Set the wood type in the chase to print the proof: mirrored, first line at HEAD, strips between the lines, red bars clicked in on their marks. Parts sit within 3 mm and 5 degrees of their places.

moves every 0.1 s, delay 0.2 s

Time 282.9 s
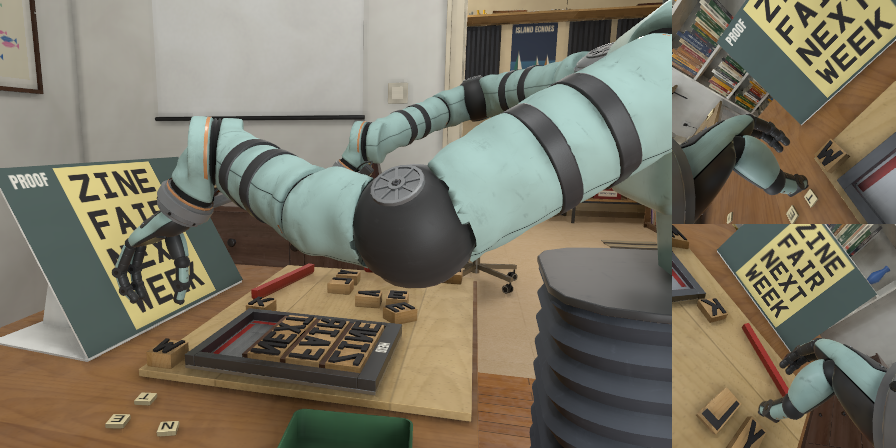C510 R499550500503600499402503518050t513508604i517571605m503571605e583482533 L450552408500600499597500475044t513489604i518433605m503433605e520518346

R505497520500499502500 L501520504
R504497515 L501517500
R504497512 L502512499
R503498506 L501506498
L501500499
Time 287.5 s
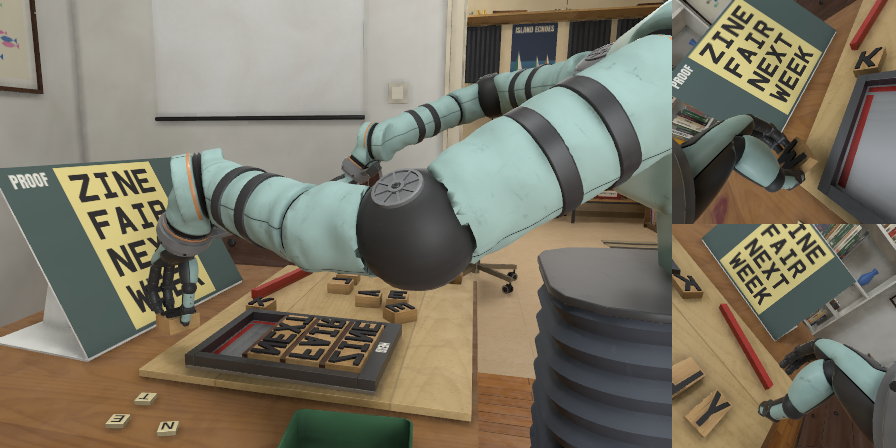C510 R502549515499600500401499516050t513508604i517571605m503571605e592480537 L453560414498600500571501430031t513483604i518439605m503438605e521519345

L512498499500518500500
L513498499500518499500
L513498499500518499500
L512498500500518500500
L512498500500518500500
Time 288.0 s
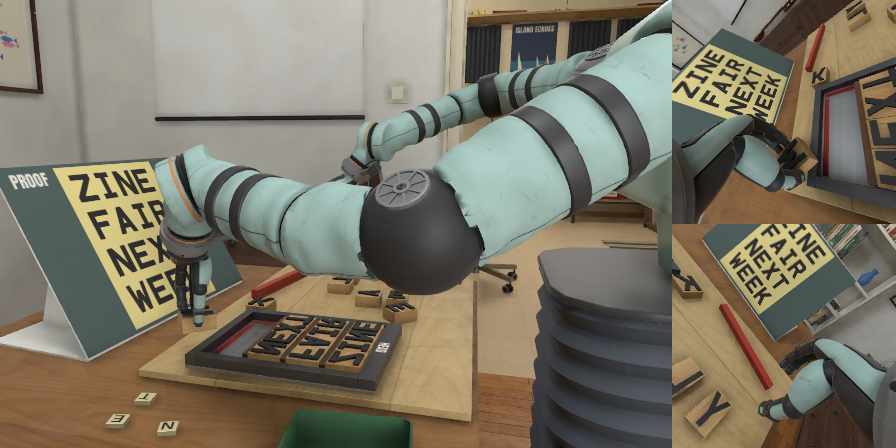C510 R502549515499600500401499516050t513508604i517571605m503571605e592480537 L460560414499600500542500409031t513483604i518439605m503438605e521518343

L512498499500519499500
L512499499500519499500
L513500499500518500500
L512502499500518500500
L510504498500518500500
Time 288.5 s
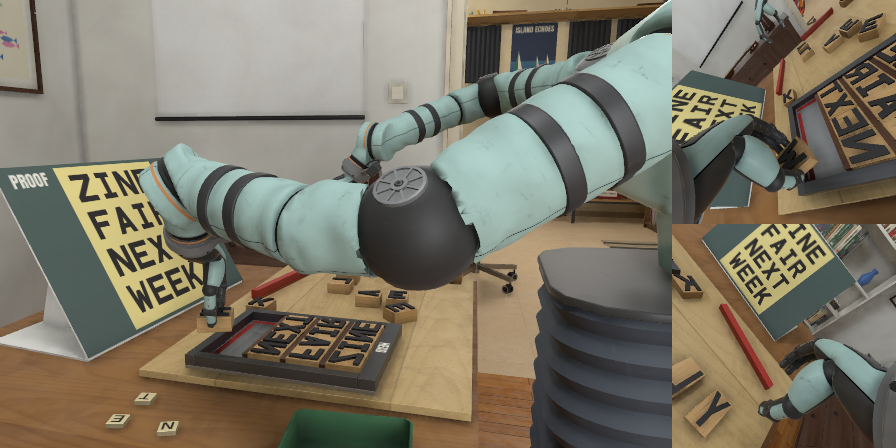C510 R502549515499600500401499516050t513508604i517571605m503571605e592480537 L466560414499600500507500400031t513483604i518439605m503438605e521518344

L508506499500517500500
L505509500500514499500
L503511499499510500500
L502510499499505500500
L501508499500502500500
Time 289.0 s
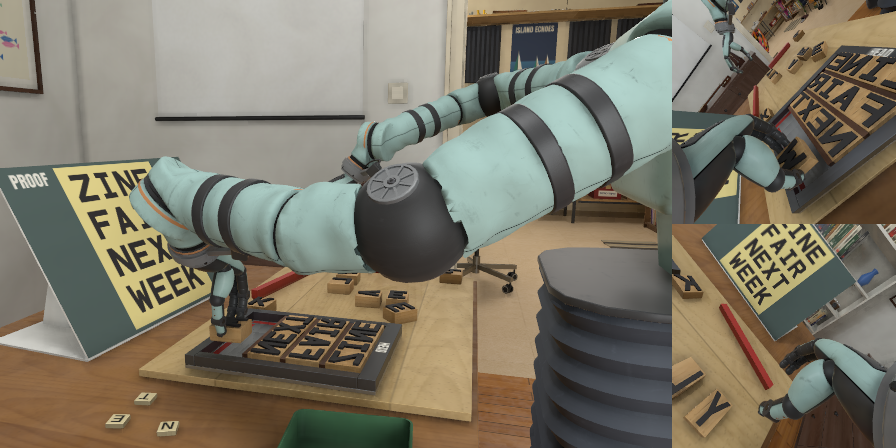C510 R502549515499600500401499516050t513508604i517571605m503571605e592480537 L470564413499600501475501403031t513483604i518439605m503438605e520518349

L501504500
L501501499
hold
L501499498
hold
